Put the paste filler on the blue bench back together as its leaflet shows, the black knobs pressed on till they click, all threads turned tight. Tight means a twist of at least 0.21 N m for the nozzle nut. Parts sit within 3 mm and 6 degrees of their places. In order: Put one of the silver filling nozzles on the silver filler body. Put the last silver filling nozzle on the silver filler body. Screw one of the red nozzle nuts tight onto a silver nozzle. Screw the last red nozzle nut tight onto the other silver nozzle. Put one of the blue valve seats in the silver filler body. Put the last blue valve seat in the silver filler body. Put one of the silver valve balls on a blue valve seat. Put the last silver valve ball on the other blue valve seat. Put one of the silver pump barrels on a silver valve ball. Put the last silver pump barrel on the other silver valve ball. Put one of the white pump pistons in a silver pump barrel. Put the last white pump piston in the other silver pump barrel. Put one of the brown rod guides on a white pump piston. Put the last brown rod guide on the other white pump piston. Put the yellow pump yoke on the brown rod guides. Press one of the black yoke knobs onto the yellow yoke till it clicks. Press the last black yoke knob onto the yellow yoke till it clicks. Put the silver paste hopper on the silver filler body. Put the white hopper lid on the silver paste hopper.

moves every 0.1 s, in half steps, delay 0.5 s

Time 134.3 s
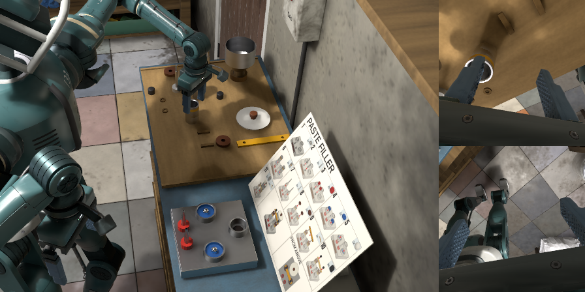C545 R443715388500600500470500405110e389689344 L491780570498600501447500415063e427707606

hold
L500514500
L498532501
L498548501
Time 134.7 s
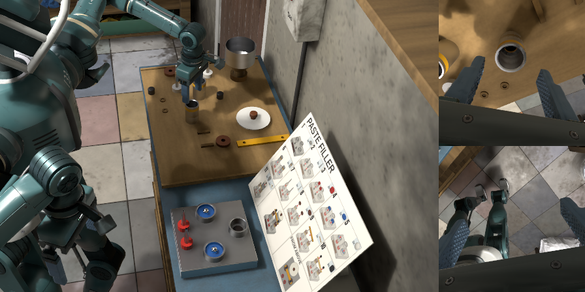C545 R443715388500600500470500405110e389689344 L490782579500600500450500413063e424707607

L500556500
L500550500
L500538500
L500522500
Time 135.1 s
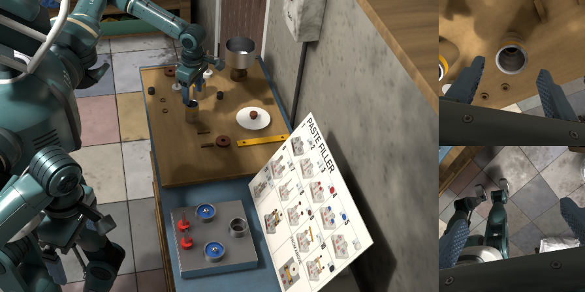C545 R443715388500600500470500405110e389689344 L490785579500600500450500413063e425707607

hold
L500500500
hold
L500498500500500500460
